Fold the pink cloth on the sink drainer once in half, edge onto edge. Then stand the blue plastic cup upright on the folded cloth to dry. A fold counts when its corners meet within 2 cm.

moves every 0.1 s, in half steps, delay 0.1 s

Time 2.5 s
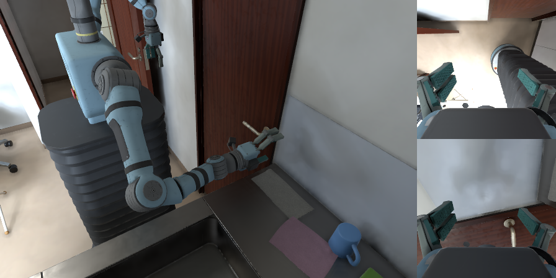C539 R557648424585505553484597516120e463632356 L434631561500600500552500415120e392533550

R516494472521522502500
R529492450532536503500
R537492431543550505500
R539494415549556507500
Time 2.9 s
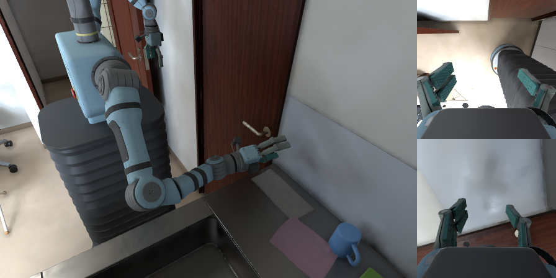C539 R560647418592500540487594532080e461635358 L434631561500600500552500415120e392533550

R539500408548556508500
R541500402548558508500
R539502396549560507500
R541502395549560507500
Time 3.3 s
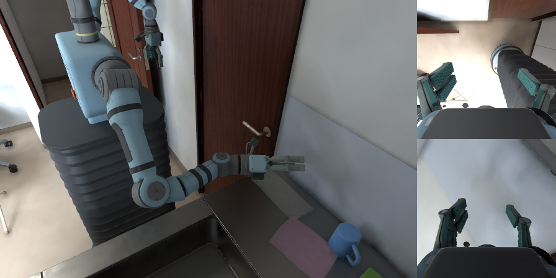C539 R570646395600500494504573569080e463639363 L434631561500600500552500415120e392533550

R541498395547560506500
R540492399547558506500
R542488403549558507500
R543486413550556508500
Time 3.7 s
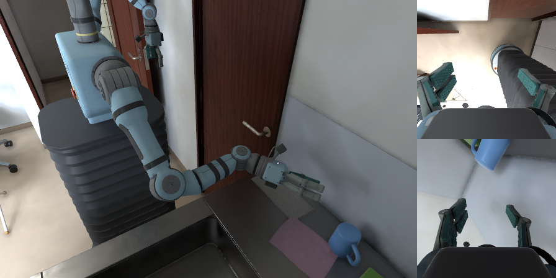C539 R579646373589513457533545583080e474638368 L434631561500600500552500415120e392533550

R544482426555554508500
R544480450558544511500
R542480473560536512500
R533482494546524510500
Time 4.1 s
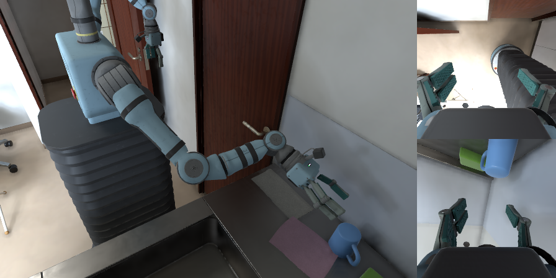C539 R590643359568541440560515578080e491630377 L435631561500600500552500415120e392532550

R522486507532512507500
R512490508519504504500
R508492503512502501500
hold
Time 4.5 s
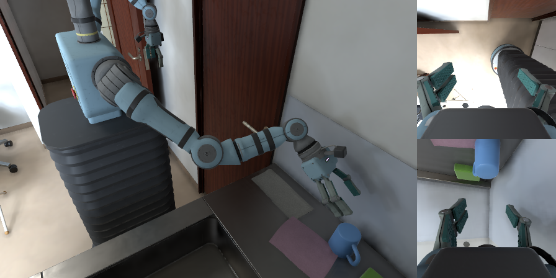C539 R594641360560557445567501574080e501621384 L434631561500600500552500415120e392532550

hold
hold
hold
hold
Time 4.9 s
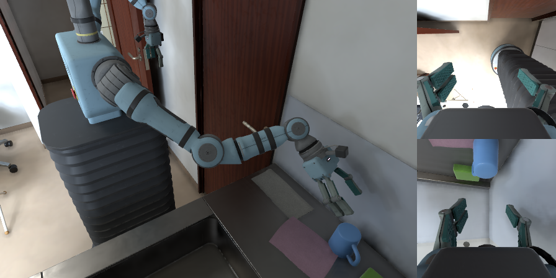C539 R594640360560558445567500574080e501620384 L434631561500600500552500415120e392533550

R499504502 L500504500
R500514500e500514500 L498514499e500514500
R500530500e500530500 L500530500e497532501
R500544500e500544500 L500544500e499544502
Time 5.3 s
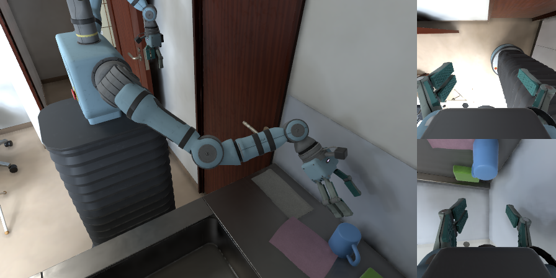C539 R594643360561558445567500574080e501621384 L434634561500600500552500415120e392534550

R500554500e499548502 L500552500e502548504
R500550500e499546502 L500550500e503546502
R500542500e500542500 L500542500e500542500
R500538500e500540500 L500540500e498540499
